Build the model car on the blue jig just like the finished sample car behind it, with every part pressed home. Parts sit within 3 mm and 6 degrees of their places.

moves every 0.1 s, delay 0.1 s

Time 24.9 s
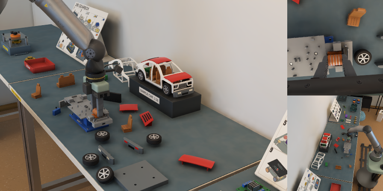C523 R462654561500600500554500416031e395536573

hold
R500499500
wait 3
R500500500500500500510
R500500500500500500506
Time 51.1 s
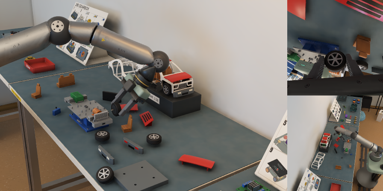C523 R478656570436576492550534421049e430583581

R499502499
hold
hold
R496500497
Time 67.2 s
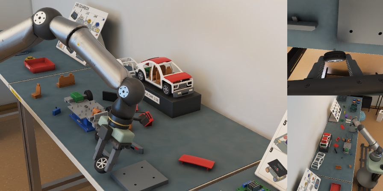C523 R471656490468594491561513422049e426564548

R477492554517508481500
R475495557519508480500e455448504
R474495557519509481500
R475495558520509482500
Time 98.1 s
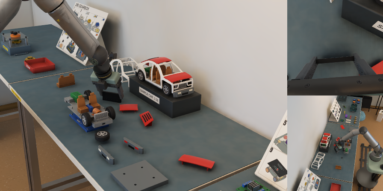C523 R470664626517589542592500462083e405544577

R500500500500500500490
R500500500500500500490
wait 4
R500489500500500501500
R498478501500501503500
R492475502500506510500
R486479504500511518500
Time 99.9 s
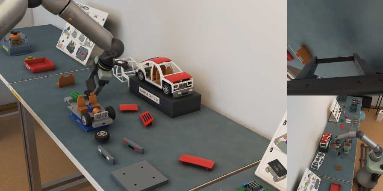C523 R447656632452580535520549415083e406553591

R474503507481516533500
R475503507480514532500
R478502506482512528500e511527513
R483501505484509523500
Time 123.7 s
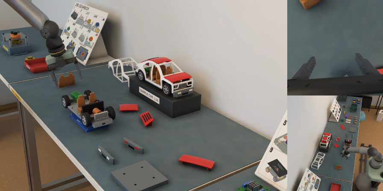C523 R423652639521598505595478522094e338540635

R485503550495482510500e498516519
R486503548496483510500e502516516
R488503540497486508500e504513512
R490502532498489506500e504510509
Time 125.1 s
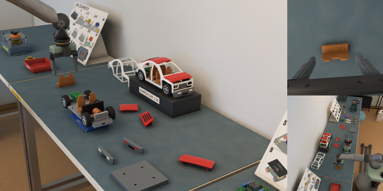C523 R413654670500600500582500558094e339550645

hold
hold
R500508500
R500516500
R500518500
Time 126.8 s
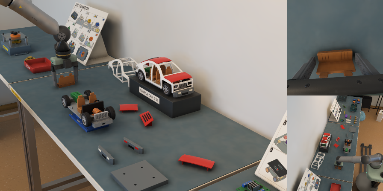C523 R413667670500600500582500558079e343556649

R500500500500500500490
R500500500500500500490
R500501500500500500490
hold
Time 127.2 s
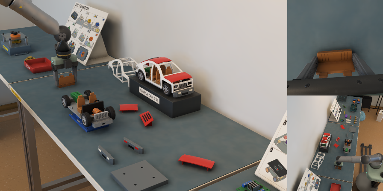C523 R413667670500600500582500558079e343556649

hold
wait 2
R500490499500501500500
R501479496500504500500
R506471487500514500500
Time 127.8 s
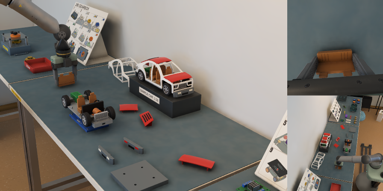C523 R413665670500600500583500557079e342555649

R510470477500525500500e493489492
R511473471500532500500e494492494
R511478469499535500500e497495496
R513480468499536500500e500497497
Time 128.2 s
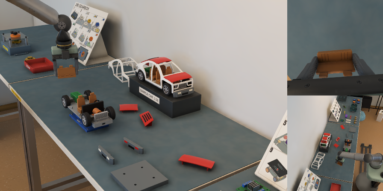C523 R418651657500600500599500513079e340549644

R513481467500536500500e502498498
R513482467500536500500e503499499
R513484467500536500500e505501500
R513486467500536500500e507503502
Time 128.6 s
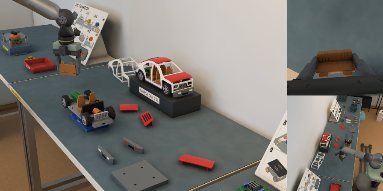C523 R423644645500600500593500464079e340549644

R513488468500535500500e509505503
R513490468500535500500e511507503
R512491467500536501500e513508504
R512493467500536501500
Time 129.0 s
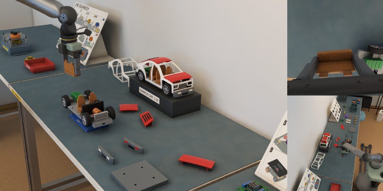C523 R430638628500600501555501416079e345551645

R513496468499536500500
R513498468499536500500e519512504
R513500468500535500500e522514504
R513502467500535500500e524514503
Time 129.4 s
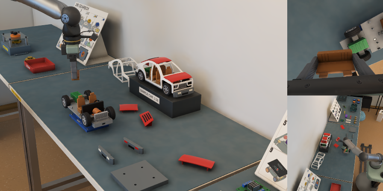C523 R435637616500600500509500400079e351555646

R513503467500536500500e525514501
R513504467500536500500e526514499
R513505468500535500500e527515498
R512506469500535500500e527515497
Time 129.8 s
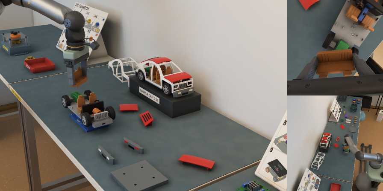C523 R440639601500600500455500411079e363561646

R511509470500533500500e527515496
R509514475500527499500e524516496
R507519482500520499500
R504519490500511500500
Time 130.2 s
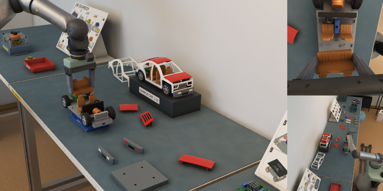C523 R445644589500600501420501440079e375568645

R502515496500504500500
R500508499
hold
hold
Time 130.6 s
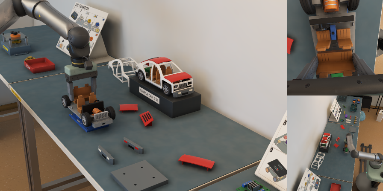C523 R446649587501600501416501446079e378571645

hold
R500504501
R500509500500500501500
R500510500
R500508500
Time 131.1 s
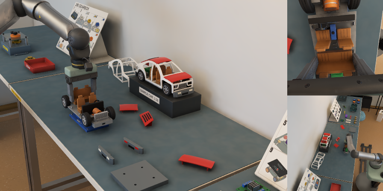C523 R446652587500600501416500446079e379572645

R500508500e502507502
R500509500
R500505500
hold
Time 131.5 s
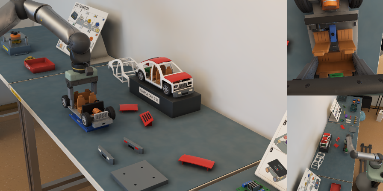C523 R446654587500600500416500446079e380574645

R500501500
R500500500
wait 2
R500500500500500500510
R500500500500500500506
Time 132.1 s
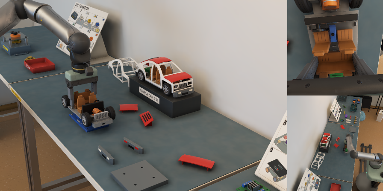C523 R446654587500600501416500446079e380574645

hold
hold
R500495500
R500486500
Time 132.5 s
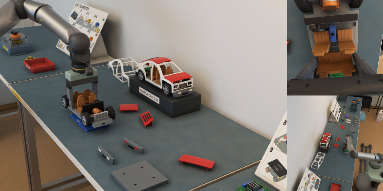C523 R446654587500600501416500446085e380574645

R500477500
R500472500e494490499
R502473496500497500500
R505476487500492500500
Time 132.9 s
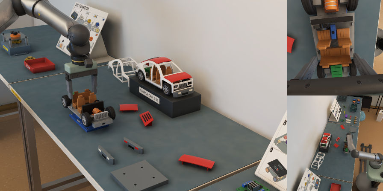C523 R446644587500600500416500445085e378569644

R510483473500484500525
R516494458500474500500e527489469
R520503448500468500500e535494462
R521507445500466500500e536496458
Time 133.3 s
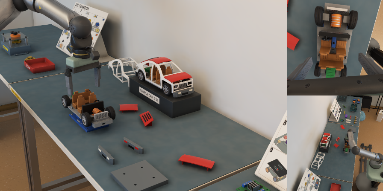C523 R450638576500600500432500427110e384564635

R521508445500466500500e534498455
R522509445500466499500e531501454
R521509445500466499500e529503453
R521509445500466499500e527506452
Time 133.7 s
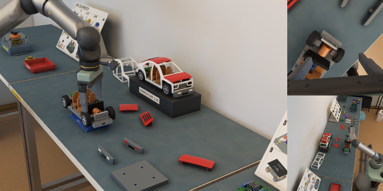C523 R460642551499600501478500402110e399564615

R521510445499466499500e525509451
R521511446499467500500e522513450
R518514453500471500500e518515454
R514519463500476499500e514515463
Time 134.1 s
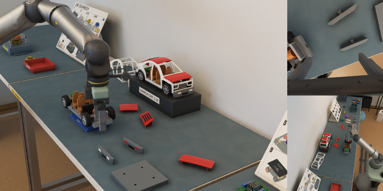C523 R469646527499600500530500405110e411568593

R510519476500484499500e510514476
R506517488499492499500
R502512496
R500505499500499500500
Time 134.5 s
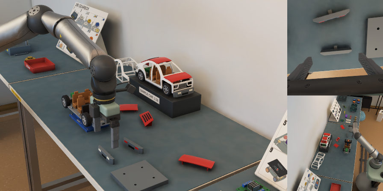C523 R474654515500600500553500415110e416574581

R500501500500500500500
hold
hold
hold
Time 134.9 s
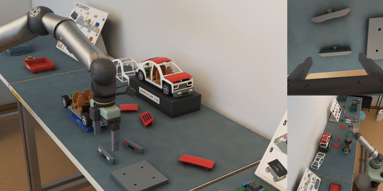C523 R474655515500600500554500416110e416574581

R499509499
R499519499
R499524500
R500523501
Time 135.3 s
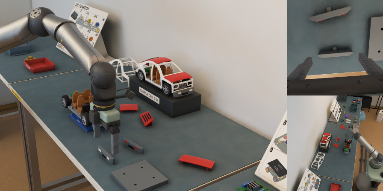C523 R473659514500600500554500416110e417576580

R500518500
R500512500
R500508500e502506501
R500505500e502506502
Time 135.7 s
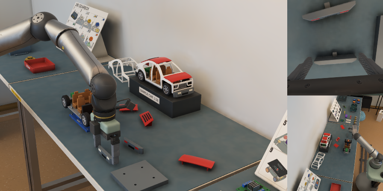C523 R473667515500600500554500416110e418579580

hold
R500501500
R500501500500500500460
R500500500500500500460
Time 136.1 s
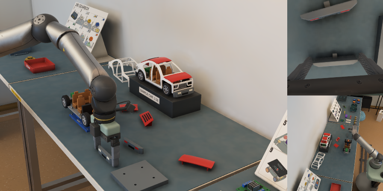C523 R473669514500600500554500416110e419581580

R500500500500500500460
R500500500500500500490
R500500500500500500490
R500500500500500500490
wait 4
R500489501500498500500
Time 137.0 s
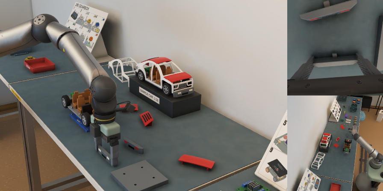C523 R473669514500600500554500416097e419581580

R500478504500495500500
R500476510500486500500
R500480516500475500500
R500486520500468500500e491484512
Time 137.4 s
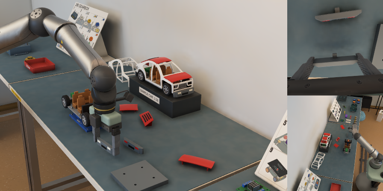C523 R473661518500600500567500426097e416576582

R500490522500465500500e492486513
R501493524500463501500e491485511
R501493524500463500500e490485509
R500494524500463500500e490485509
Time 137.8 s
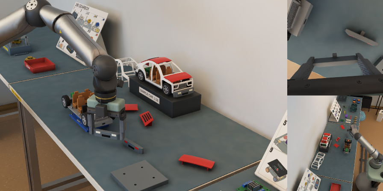C523 R474656528500600500596500472097e413569586

R500494524500463500500e490485508
R500495523500464500500e490486507
R499498524500465500500e490488507
R498503524500470500500
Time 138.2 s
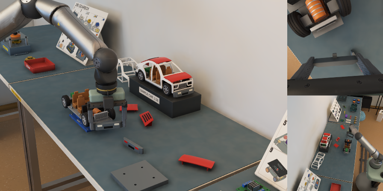C523 R473654540500600500594500534097e407561591

R495510521499478500500
R495513515500488500500
R496512510500496500500
R498507504500499500500
